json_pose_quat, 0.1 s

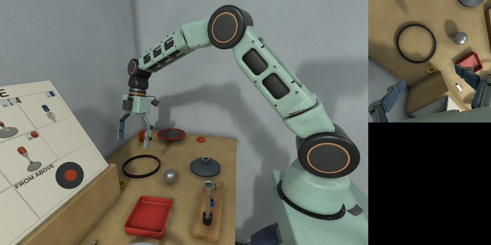R 601 -89 144, 7 28 -96, -94 34 3, 138. Base. Camera 250 443 455, 25 -90 -35, -97 -26 -1
{"arm": {"position": [0.601, -0.089, 0.144], "rotation": [0.107, -0.567, 0.811, 0.095], "gripper": 0.138}, "base": [0.000, 0.000, 0.000]}

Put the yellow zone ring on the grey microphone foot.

{"arm": {"position": [0.611, -0.063, 0.130], "rotation": [0.121, -0.625, 0.764, 0.108]}}
